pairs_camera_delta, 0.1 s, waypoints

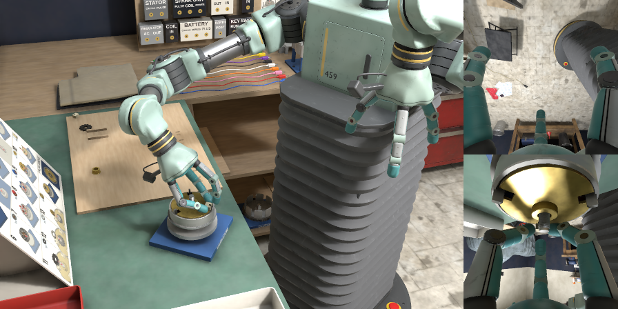R -52 104 1151, 59 77 24, 64 -63 44, 21, tips 0 -18 146, 16 10 147, -15 9 146. L 278 -19 904, -2 84 54, -73 -38 56, 142, tips 0 82 147, 71 -41 147, -71 -41 147. Base. Camera 1601, 2 -84 -54

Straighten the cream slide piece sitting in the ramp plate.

R: position x=+1 y=-1 z=+1 rotation rx=+0.1 ry=-0.2 rz=+0.2 thumb thumb_x=+0 thumb_y=-1 thumb_z=+1 index index_x=+1 index_y=+0 index_z=+0 middle middle_x=-1 middle_y=+1 middle_z=+0 | L: position x=+0 y=+0 z=+0 rotation rx=-0.1 ry=+0.0 rz=+0.0 | base forward=+0 left=+0 turn_left=+0.0
